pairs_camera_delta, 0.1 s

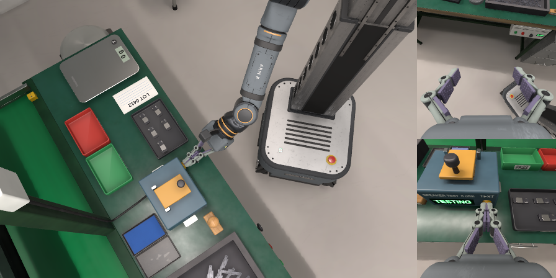R -55 63 1019, -68 61 42, -55 -79 25, 0. L 633 194 757, -49 66 57, -69 -69 21, 106. Camera 1784, -1 -30 -95

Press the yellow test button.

R: position x=+15 y=-10 z=+2 rotation rx=+0.1 ry=+0.1 rz=+0.0 | L: position x=-1 y=+1 z=+0
